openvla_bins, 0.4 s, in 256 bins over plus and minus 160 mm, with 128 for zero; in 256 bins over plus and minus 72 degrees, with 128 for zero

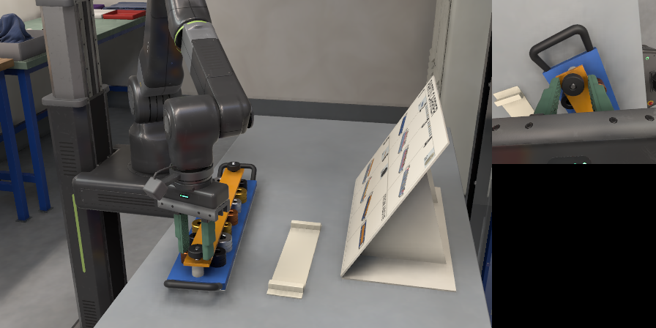R -84 141 990, 2 92 38, -88 -17 45, 38. Base. Camera 584, -1 -92 -38

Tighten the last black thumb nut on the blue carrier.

128 128 128 128 81 109 87 128 128 128
